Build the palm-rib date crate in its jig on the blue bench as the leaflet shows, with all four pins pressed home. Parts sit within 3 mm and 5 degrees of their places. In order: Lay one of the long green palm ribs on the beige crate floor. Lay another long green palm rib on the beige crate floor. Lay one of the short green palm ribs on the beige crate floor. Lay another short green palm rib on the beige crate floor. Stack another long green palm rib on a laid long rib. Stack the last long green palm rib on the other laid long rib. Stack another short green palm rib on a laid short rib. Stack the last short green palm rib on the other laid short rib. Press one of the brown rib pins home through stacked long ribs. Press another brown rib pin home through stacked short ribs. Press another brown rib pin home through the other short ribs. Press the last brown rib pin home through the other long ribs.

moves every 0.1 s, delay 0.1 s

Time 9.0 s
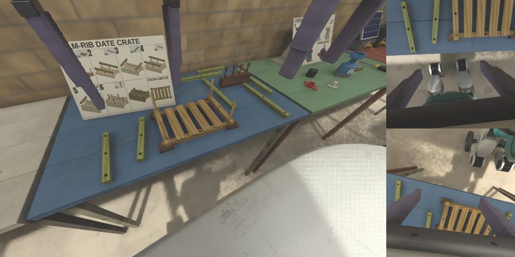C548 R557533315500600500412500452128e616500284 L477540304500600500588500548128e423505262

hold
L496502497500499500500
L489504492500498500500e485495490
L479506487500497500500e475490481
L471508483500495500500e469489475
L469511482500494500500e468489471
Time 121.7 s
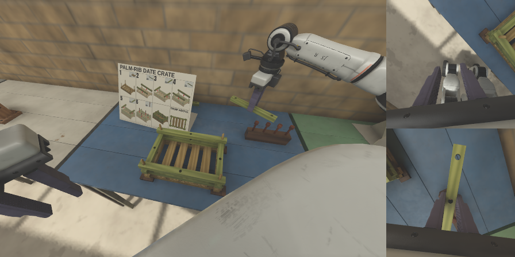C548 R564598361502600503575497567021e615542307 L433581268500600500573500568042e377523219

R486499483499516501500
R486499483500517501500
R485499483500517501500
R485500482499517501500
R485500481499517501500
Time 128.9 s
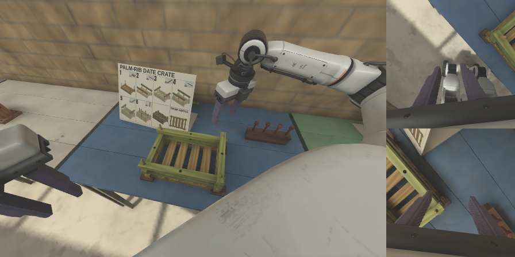C548 R531598351491599513582500557080e607544315 L433581268501600500573500568042e377523218

R500502528504484503500
R499504529504484504500
R499504529504483504500
R500504531504483504500
R499505534504484504500e494501505
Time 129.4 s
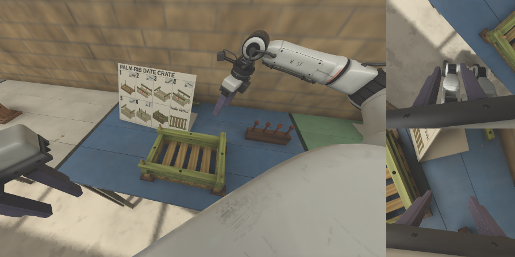C548 R531599367479597515559501580080e606545315 L433581268500600500573500568042e377523218

R499506536503484505500e492499507
R499506537503484505500e488503509
R496506538503485505500
R491509538503486505500
R484511539502488504500
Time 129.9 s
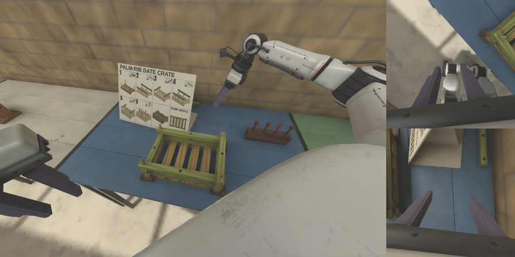C548 R530603387466594511533501594080e597548322 L433581268500600500573500568042e377523218

R480512536502491503500
R482510529502494503500
R487507520502496502500
R493504510
hold
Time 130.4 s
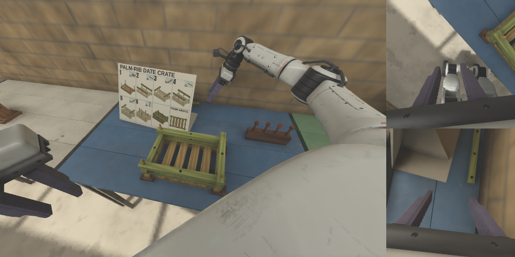C548 R522608402460591507519501598080e581550329 L433581268500600500573500568042e377523218

R500500501
hold
hold
hold
R502499500 B500500501
L500500499 B500500503
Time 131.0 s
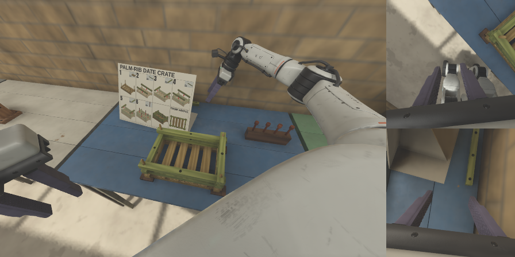C548 R522608403460591508520500598080e580550330 L433581268500600500573500568042e377523218

R502500499 L499500498 B500500505
R504500499500501500500 L498500498500499500500 B500500506
R506500500 L498500498 B500500508
R508500500500501500500 L499500498500499500500 B500500510
R510500499500501500500 L499500498 B500500512
